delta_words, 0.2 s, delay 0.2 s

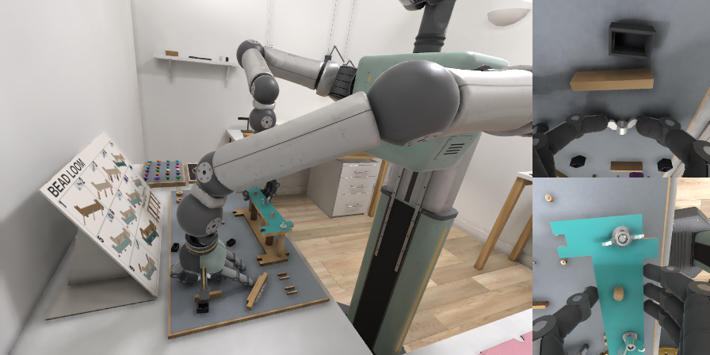R 1 346 720, 1 100 0, 93 -1 36, 47, tips 0 -33 145, 23 31 146, 0 31 147, -23 31 147. L -103 444 456, -4 94 34, -98 2 -17, 27, tips 0 24 129, 23 -104 128, 0 -21 129, -23 -88 140. Camera 456, 3 37 93, 100 -9 0

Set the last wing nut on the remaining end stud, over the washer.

R down 1 close 15t500510498i500495499m500495499r500496499 L up 1 away 1 tipleft 1 close 15t500496499i500505505m500504499r500504502
